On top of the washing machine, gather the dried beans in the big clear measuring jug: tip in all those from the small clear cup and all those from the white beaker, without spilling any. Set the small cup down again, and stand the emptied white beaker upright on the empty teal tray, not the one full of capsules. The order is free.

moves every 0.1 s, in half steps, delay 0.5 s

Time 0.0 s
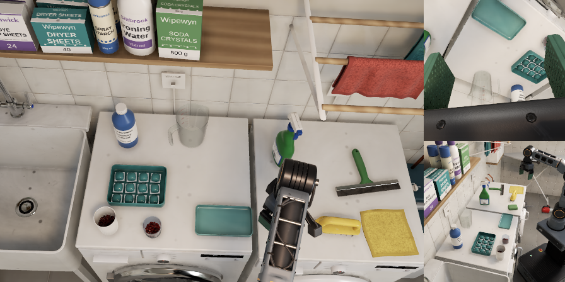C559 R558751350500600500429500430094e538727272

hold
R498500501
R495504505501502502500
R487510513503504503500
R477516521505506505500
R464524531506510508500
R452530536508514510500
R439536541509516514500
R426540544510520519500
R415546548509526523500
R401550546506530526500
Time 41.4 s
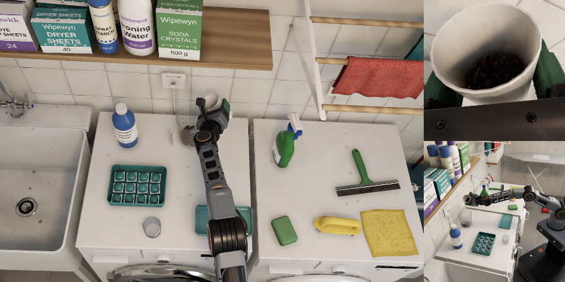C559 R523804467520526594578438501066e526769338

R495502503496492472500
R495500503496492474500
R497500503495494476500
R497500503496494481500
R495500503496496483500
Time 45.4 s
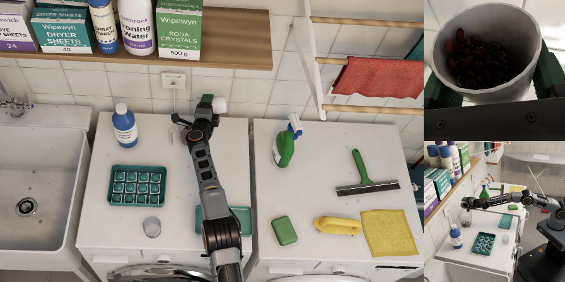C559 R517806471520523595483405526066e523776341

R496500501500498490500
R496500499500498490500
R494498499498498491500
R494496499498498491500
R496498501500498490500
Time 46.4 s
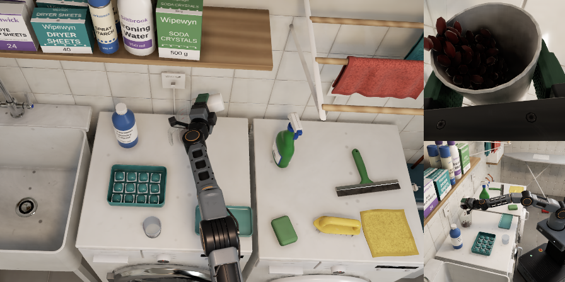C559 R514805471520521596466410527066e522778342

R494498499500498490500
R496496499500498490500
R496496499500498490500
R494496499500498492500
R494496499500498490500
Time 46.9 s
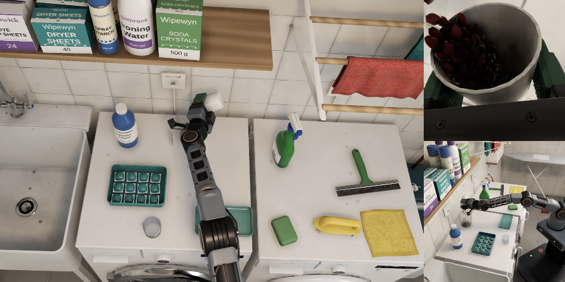C559 R513805471520519596457413526066e521778342

R494496501500500490500
R494498501500500490500
R494498501500498492500
R496498499500498492500
R498498500
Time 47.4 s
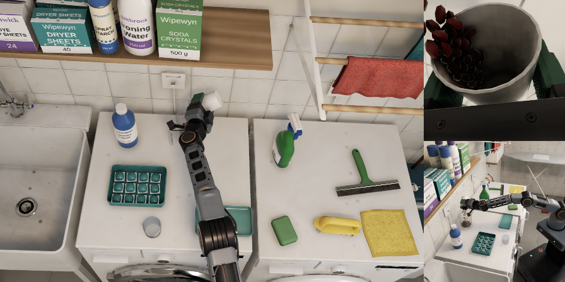C559 R512804471520517596449417525066e521778342

R498498500500500498500
hold
hold
hold
hold
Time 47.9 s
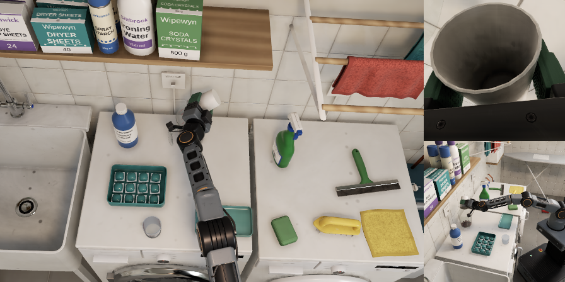C559 R511804471521515597442422524066e520779342

R500500500501500502500
R500498498503500507500
R500496498502502511500
R503494497503502515500
R503494495504504519500
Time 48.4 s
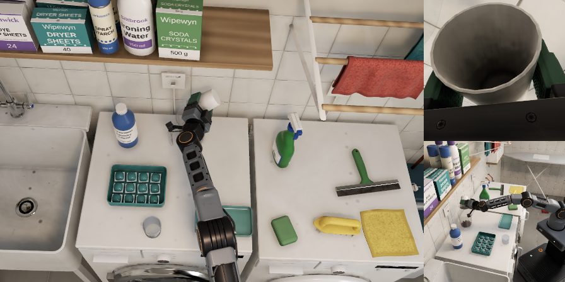C559 R510803471521515597442422524066e520779342

R504492493503504523500
R502490490504504528500
R503488488505506532500
R505488487505506532500
R506490483505506532500
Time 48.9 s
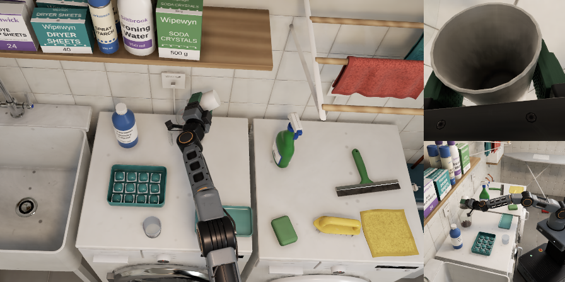C559 R511803470520515597450417523066e520778341

R507490479505508532500
R508490475505508532500
R506490473505508532500
R509490469504510534500
R510492465506510534500
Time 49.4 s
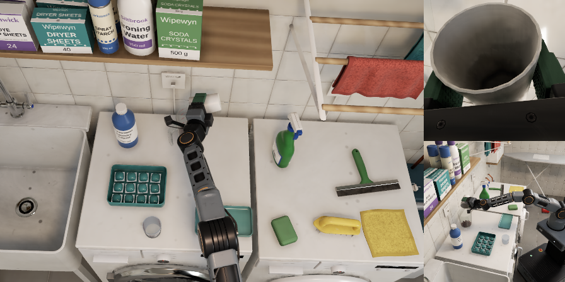C559 R512800467521516596475406521066e521773339

R511494462507510532500
R512496456507512530500
R513496452507512532500
R514500448507512532500
R515502446507514532500
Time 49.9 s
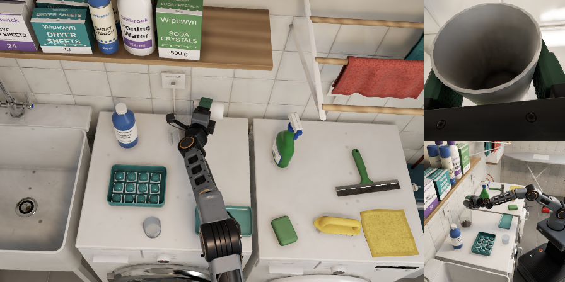C559 R514798460523519596507402517066e522764334

R515504444507516532500
R514506440507516530500
R515508438507516530500
R517510436509516531500
R517512436509518531500
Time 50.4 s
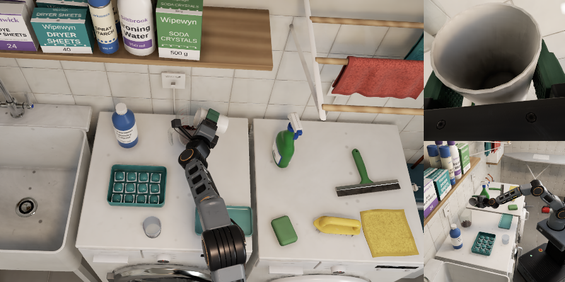C559 R517797448527520594537407509066e523753326

R516516434509518531500
R516518434511518531500
R516520434511518531500
R515522436512520529500
R515524438512520529500
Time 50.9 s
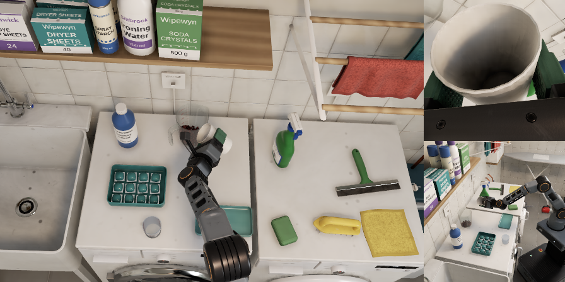C559 R521799431534521592562422495066e524744317

R512526439514520530500
R512526441514518530500
R511528445514518530500
R512530449514518528500
R509530453514518528500
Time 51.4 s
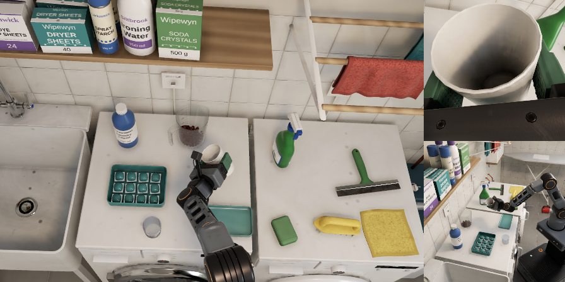C559 R525804414543523587579444476066e525739309

R508530457514516528500
R509532461514516526500
R508534465513514522500
R507534469510512517500
R507532471509510514500
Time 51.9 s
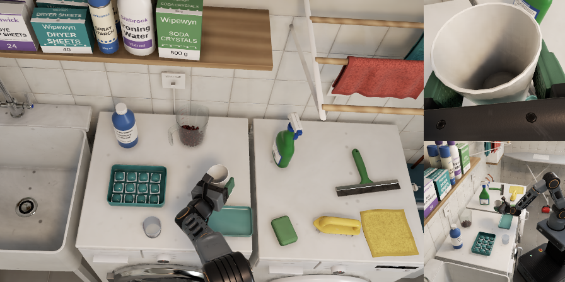C559 R528811399550524583585470457066e524736304

R506532475505508512500
R505534479504506507500
R504534482503506505500
R503532486
R502530490
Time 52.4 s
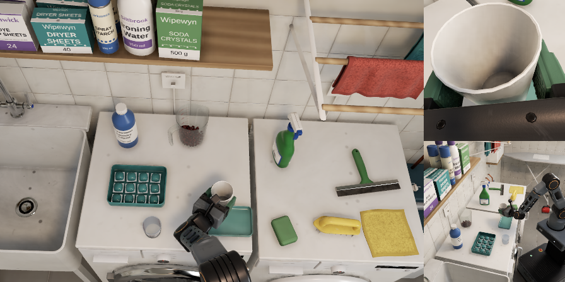C559 R530819389555525579583494444066e522737305

R502530490498502500500
R502528492
R501528494
R500526498
R499524498
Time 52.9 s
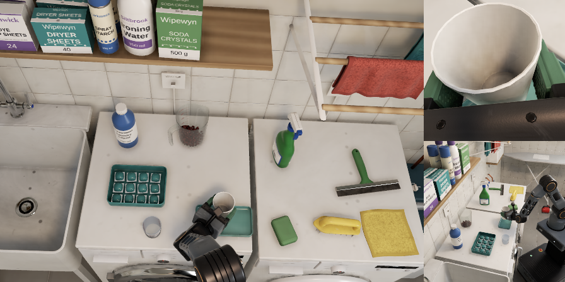C559 R531828384558526577580500440066e519740309

R500522498
R500520498
R500518500
R498516500
R500512500
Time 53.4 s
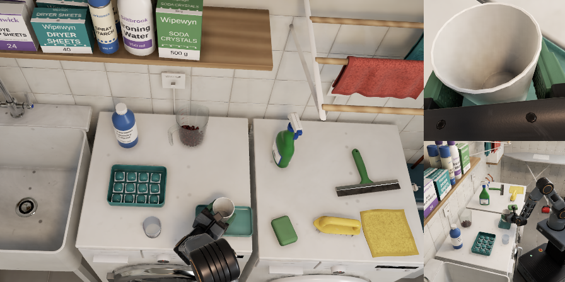C559 R531835383559526577580499439066e517744314

R500510500
R500506500
R500504500
hold
hold
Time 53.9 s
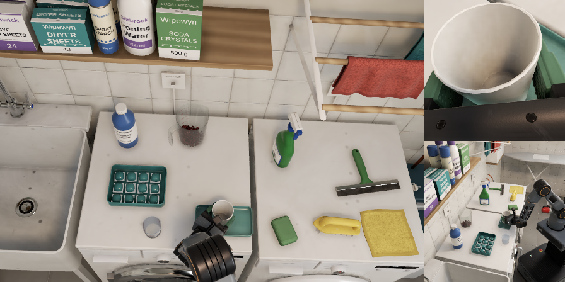C559 R531840383559526577580500439066e515747317

R500502500500502500528
hold
R500502500500500500500
hold
hold
hold
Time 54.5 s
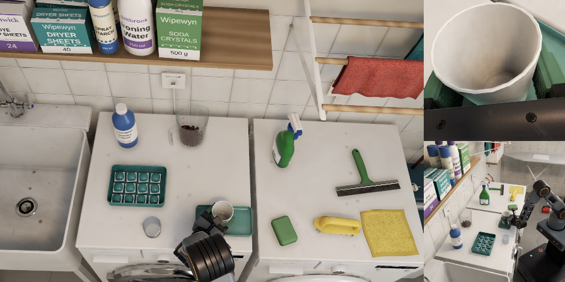C559 R531841383559526577580500439066e514749318

hold
hold
hold
hold
R499498498
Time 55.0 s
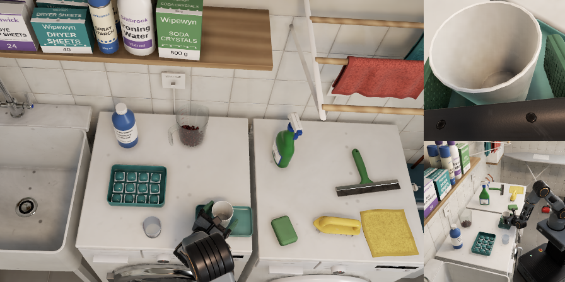C559 R531842383559526576579500439094e514749319

R497496495
R494494490
R491490488
R487484485
R488478483
R486474480
R485468478
R484460480
R484454480
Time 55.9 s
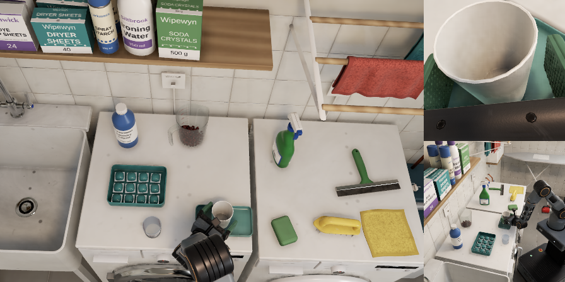C559 R530840381559526577579500439094e513748317

R486446482
R488442483
R489436485
R489432485
R491430488
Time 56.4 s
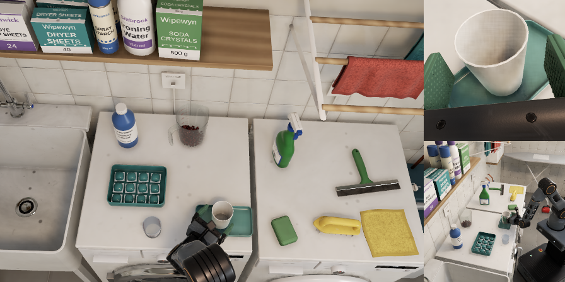C559 R526833376559526577579500439094e514742309

R490430489
R494430492
R495434495
R497442497
R497454497
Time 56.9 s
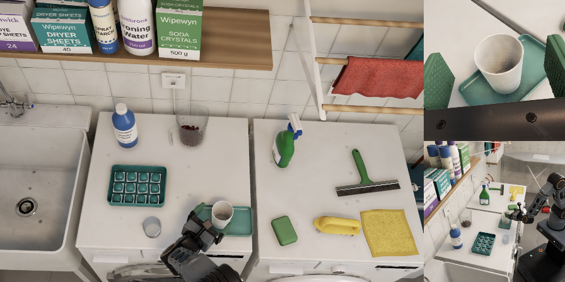C559 R523817371559526577579500439094e520733294

R499466498
R500478500
R500490500
hold
R500500500
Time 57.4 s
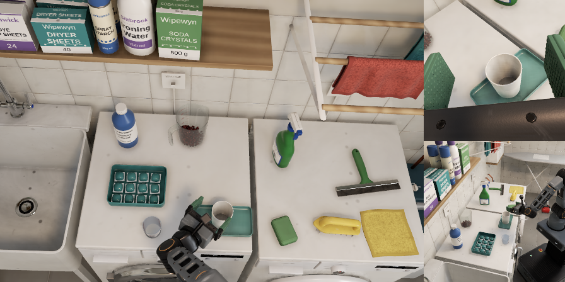C559 R521799369559526576579500439094e529728281

hold
hold
hold
hold
hold
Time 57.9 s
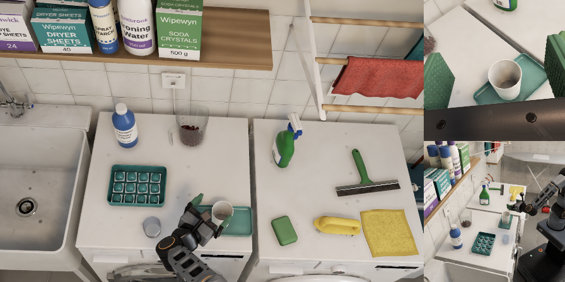C559 R521794369559526576579500439094e531728278

hold
hold
hold
hold
hold
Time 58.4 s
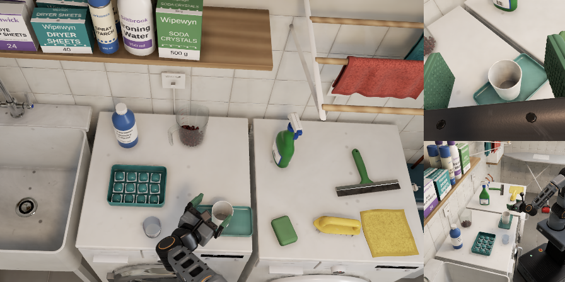C559 R521794369559526576579500439094e531728278

hold
hold
hold
hold
hold
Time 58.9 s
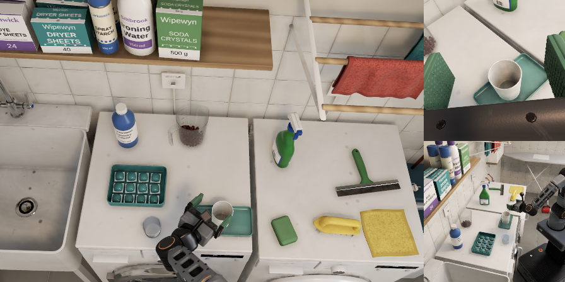C559 R521794369559526576579500439094e531728278

done
